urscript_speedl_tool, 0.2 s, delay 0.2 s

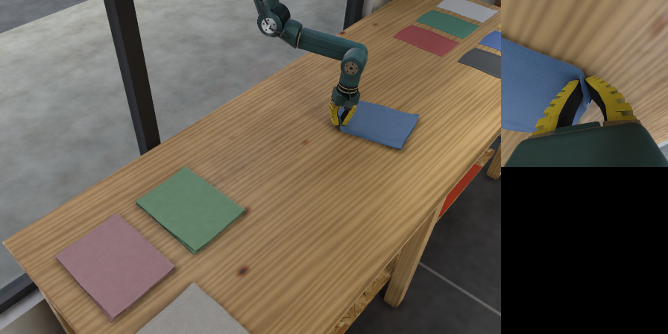R 293 1005 1245, -7 100 -1, -98 -8 -18, 3. Base. Camera 1026, -1 70 72, 100 1 0

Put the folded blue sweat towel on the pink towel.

speedl(in_tool([0.041, 0.212, 0.019, -0.02, 0.02, -0.34]), a=5)
rq_move(245)
set_base([0.000, 0.000, 0.00])
